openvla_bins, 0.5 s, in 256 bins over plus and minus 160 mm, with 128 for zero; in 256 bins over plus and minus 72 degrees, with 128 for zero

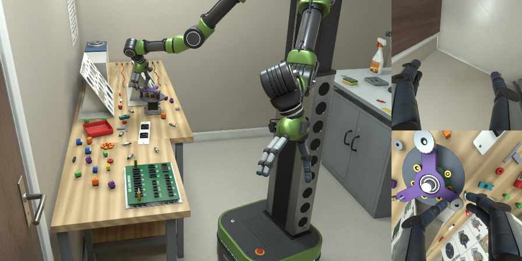R -299 -239 2112, -5 92 39, -60 28 -75, 34, tips 0 -26 145, 12 25 147, -12 25 147. L 229 108 969, -16 99 -3, 87 15 47, 126, tips 0 75 145, 12 -74 147, -12 -74 147. Base. Camera 1654, 1 -90 -43

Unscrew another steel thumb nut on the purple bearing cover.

129 129 127 127 195 161 69 128 128 128 128 128 128 128 128 128 128 128 128 128 128 128 255 128 128 128 128 128 128 128 128 128 128 128 128
